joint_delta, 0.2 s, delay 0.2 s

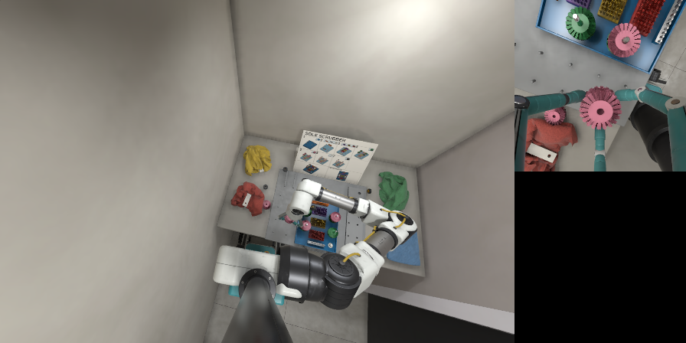R joints 50 51 -79 132 -122 91 90, 267 -128 953, 0 0 -100, -98 21 0, 46, tips 0 -28 198, 25 15 199, -27 15 199. Torso joints 530. Base. Camera 33 3 2031, 40 7 -92, 16 -99 0

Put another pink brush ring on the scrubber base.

R513677497503547403215486t500524493i467484488m535479486 B500500500
